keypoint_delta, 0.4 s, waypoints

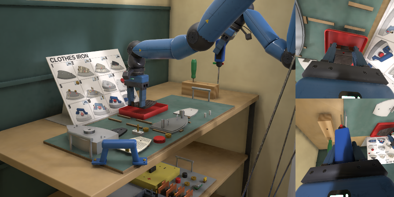R 340 163 1528, -45 86 22, -44 0 -90, 46. L -45 361 1290, 0 100 0, -81 0 59, 51. Base. Camera 427, 0 26 97, 100 -1 0

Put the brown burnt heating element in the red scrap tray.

R500499500496500491505500508 L500513501507500494491500506 B500500500
